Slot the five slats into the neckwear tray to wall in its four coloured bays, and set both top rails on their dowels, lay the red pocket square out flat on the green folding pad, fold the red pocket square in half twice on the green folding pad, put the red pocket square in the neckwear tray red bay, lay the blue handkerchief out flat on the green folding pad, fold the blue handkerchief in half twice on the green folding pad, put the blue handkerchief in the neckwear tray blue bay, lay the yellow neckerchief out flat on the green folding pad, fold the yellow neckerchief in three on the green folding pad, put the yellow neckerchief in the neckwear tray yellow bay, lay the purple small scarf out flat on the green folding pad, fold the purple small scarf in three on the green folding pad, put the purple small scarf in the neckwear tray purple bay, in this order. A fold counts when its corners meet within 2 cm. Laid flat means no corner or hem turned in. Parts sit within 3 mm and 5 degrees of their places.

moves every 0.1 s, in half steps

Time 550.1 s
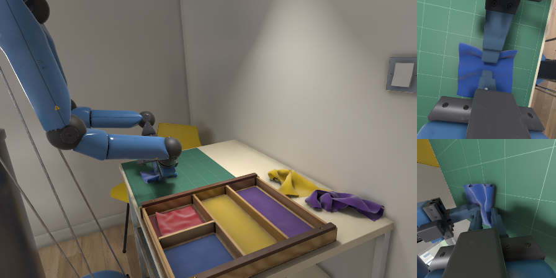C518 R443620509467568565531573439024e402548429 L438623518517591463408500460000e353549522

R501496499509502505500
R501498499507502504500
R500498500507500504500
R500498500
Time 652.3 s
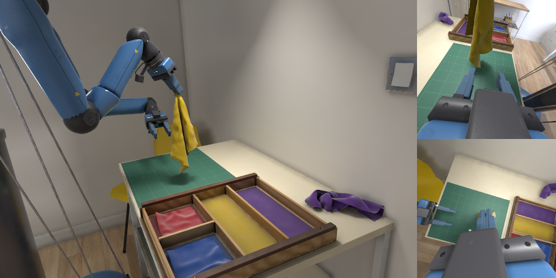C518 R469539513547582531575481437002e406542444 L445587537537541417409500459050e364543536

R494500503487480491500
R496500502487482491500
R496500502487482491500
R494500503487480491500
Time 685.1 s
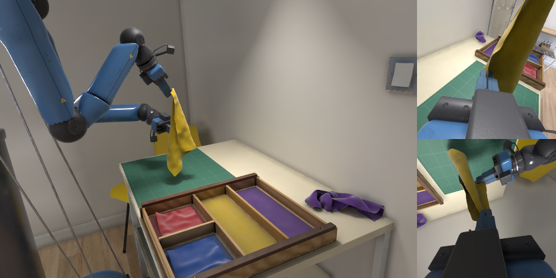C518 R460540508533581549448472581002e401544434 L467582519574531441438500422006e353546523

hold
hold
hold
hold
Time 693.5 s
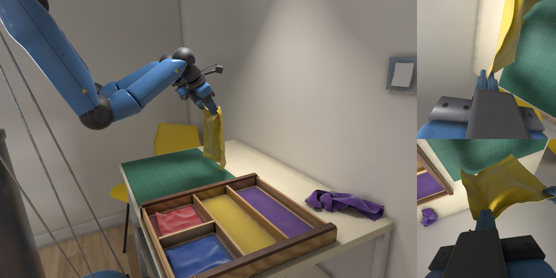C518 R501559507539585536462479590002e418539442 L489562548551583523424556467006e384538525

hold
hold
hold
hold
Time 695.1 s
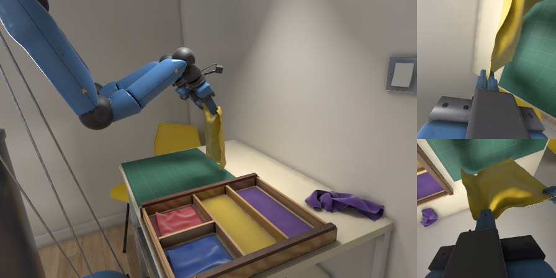C518 R501559507539585536462479590002e418539442 L489562548551583523424556467006e384538525

hold
hold
hold
hold
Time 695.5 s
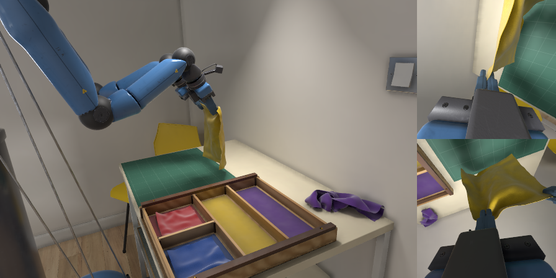C518 R501559507539585536462479590002e418539442 L489562548551583523424556467006e384538525

hold
hold
hold
hold
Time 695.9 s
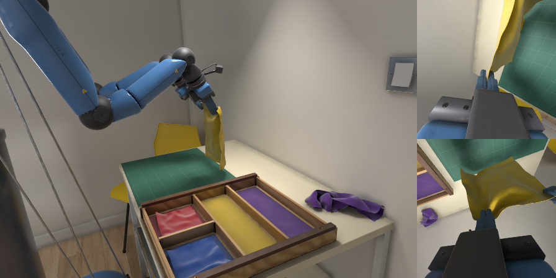C518 R501559507539585536462479590002e418539442 L489562548551583523424556467006e384538525

hold
hold
hold
hold
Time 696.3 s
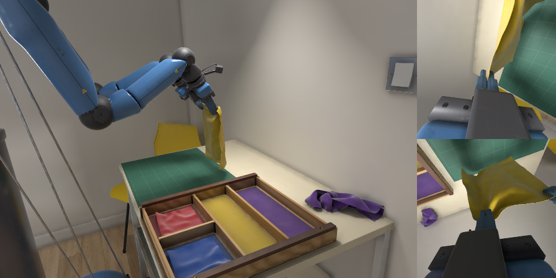C518 R501559507539585536462479590002e418539442 L489562548551583523424556467006e384538525

hold
hold
hold
hold
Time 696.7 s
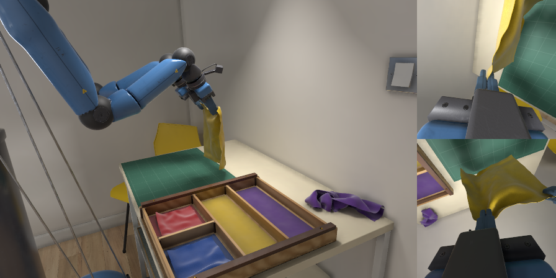C518 R501559507539585536462479590002e418539442 L489562548551583523424556467006e384538525

hold
hold
hold
hold
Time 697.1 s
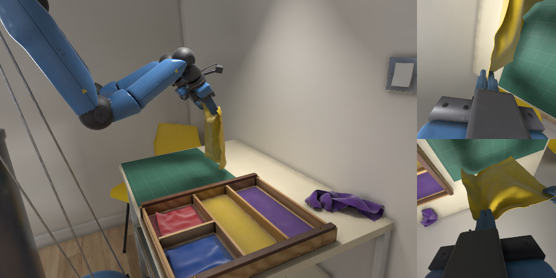C518 R501559507539585536462479590002e418539442 L489562548551583523424556467006e384538525

hold
hold
hold
hold
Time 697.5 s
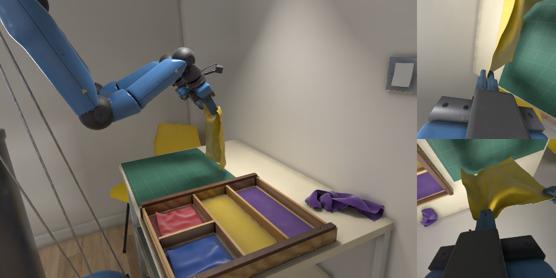C518 R501559507539585536462479590002e418539442 L489562548551583523424556467006e384538525

hold
hold
hold
hold
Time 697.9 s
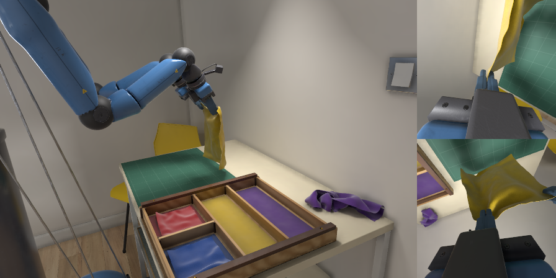C518 R501559507539585536462479590002e418539442 L489562548551583523424556467006e384538525

hold
hold
hold
hold
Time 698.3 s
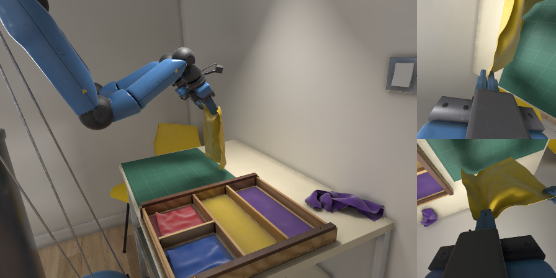C518 R501559507539585536462479590002e418539442 L489562548551583523424556467006e384538525

hold
hold
hold
hold
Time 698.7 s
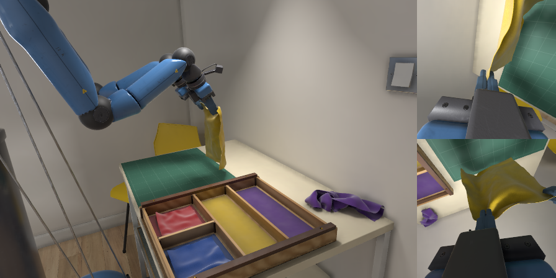C518 R501559507539585536462479590002e418539442 L489562548551583523424556467006e384538525

hold
hold
hold
hold
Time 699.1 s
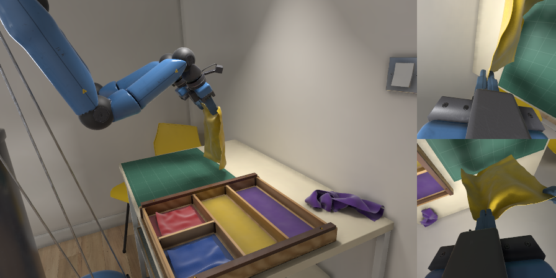C518 R501559507539585536462479590002e418539442 L489562548551583523424556467006e384538525

hold
hold
hold
hold
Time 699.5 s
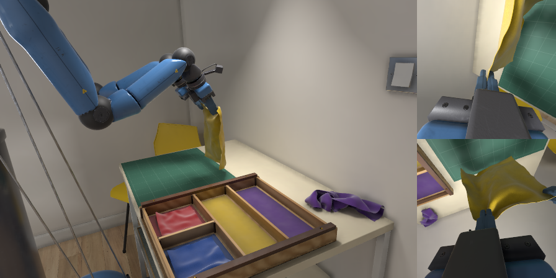C518 R501559507539585536462479590002e418539442 L489562548552583523424556467006e384538525

hold
hold
hold
hold
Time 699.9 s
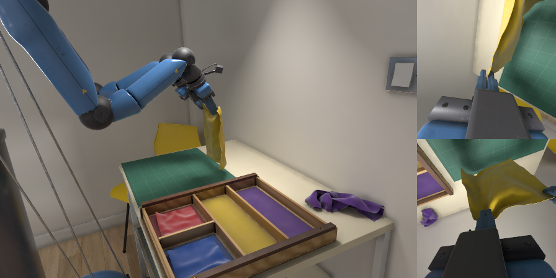C518 R501559507539585536462479590002e418539442 L489562548551583523424556467006e384538525

hold
hold
hold
hold
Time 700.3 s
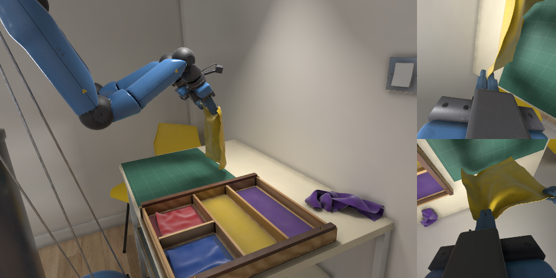C518 R501559507539585536462479590002e418539442 L489562548551583523424556467006e384538525

hold
hold
hold
hold
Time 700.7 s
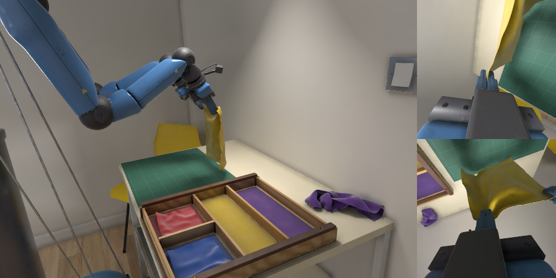C518 R501559507539585536462479590002e418539442 L489562548551583523424556467006e384538525

hold
hold
hold
hold
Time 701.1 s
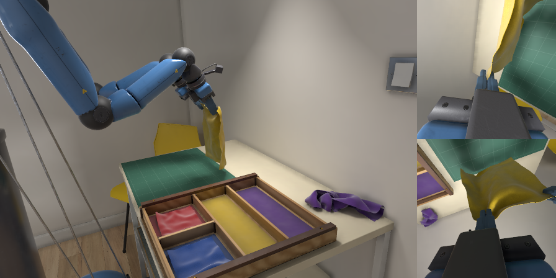C518 R501559507539585536462479590002e418539442 L489562548551583523424556467006e384538525

hold
hold
hold
hold
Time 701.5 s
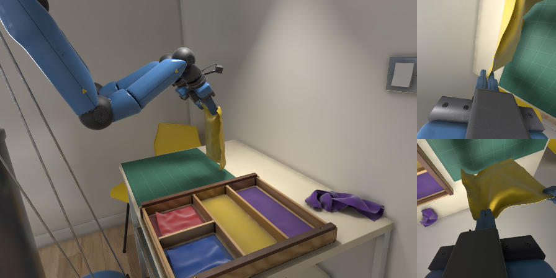C518 R501559507539585536462479590002e418539442 L489562548551583523424556467006e384538525

hold
hold
hold
hold
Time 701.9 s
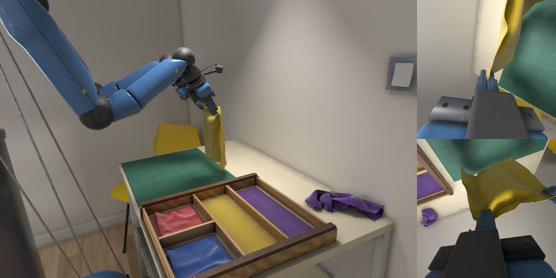C518 R501559507539585536462479590002e418539442 L489562548551583523424556467006e384538525

hold
hold
hold
hold
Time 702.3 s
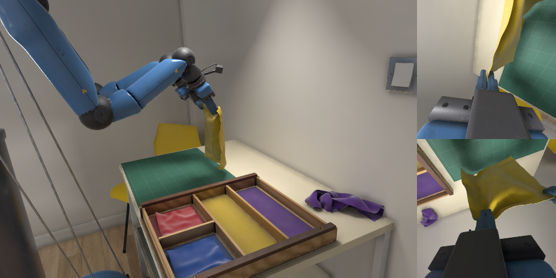C518 R501559507539585536462479590002e418539442 L489562548551583523424556467006e384538525

hold
hold
hold
hold
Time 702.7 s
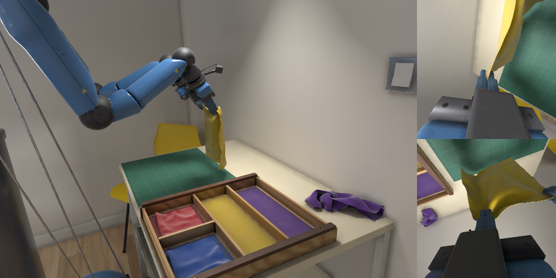C518 R501559507539585536462479590002e418539442 L489562548551583523424556467006e384538525

hold
hold
R500500500
R500508500 L499504501
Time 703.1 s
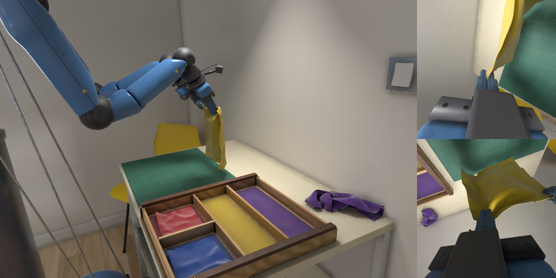C518 R501559507539585536462479590002e418539442 L489562548551583523424556467006e384538525

R499520499 L497512500
R497530497 L494518500
R496534496 L492520500
R491536495 L487524499501500499500
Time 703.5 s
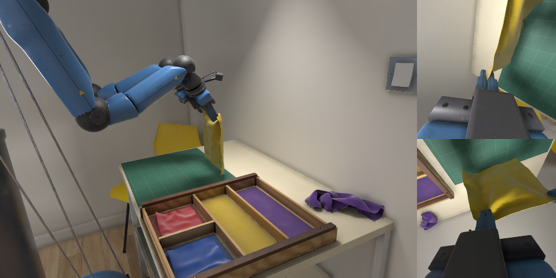C518 R501566506539585536462479590002e416540440 L488566549551583523424556467006e382538525

R485536492499500499500 L483526495
R480534490 L478524491
R475528488 L476522491500500497500
R471524487 L474522490
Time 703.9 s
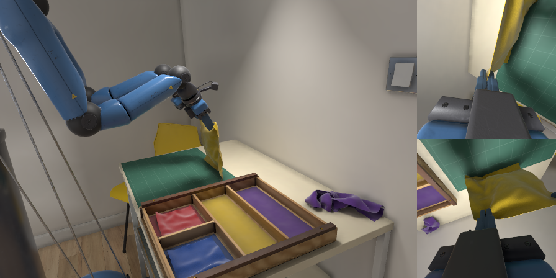C518 R496573504539585535462480590002e411542437 L483572547553582523425558467006e376541524

R471522487 L471522487
R470522486499500501500 L470522486
R470520486 L470522486501500499500
R471520487499500501500 L470522486
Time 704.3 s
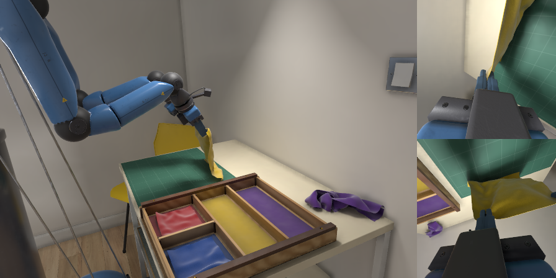C518 R489578501539585535462480591002e405544433 L476577544553581523426558467006e368543522

R470520486 L470522486
R470520486 L471522487
R471520487497498500500 L471522487501500499500
R471522487 L473522489
